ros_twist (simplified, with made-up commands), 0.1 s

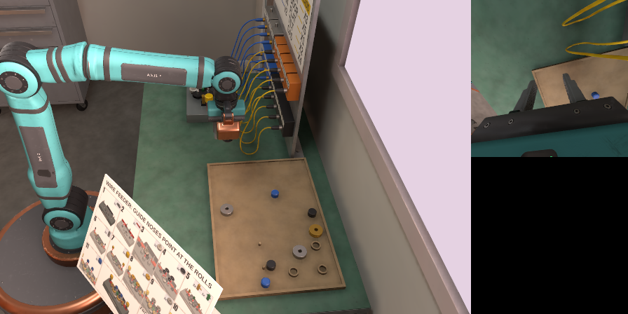R 608 -220 138, 0 1 -100, 93 -36 0, 52. Base. Camera 192 -1101 1018, 32 63 -71, 90 -44 2

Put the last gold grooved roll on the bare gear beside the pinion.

twist: {linear: {x: 0.034, y: -0.242, z: -0.002}, angular: {x: 0.01, y: 0.01, z: -0.39}}
gripper: {position: 0.052}
cmd_vel: {linear: {x: 0.000, y: 0.000}, angular: {z: 0.00}}
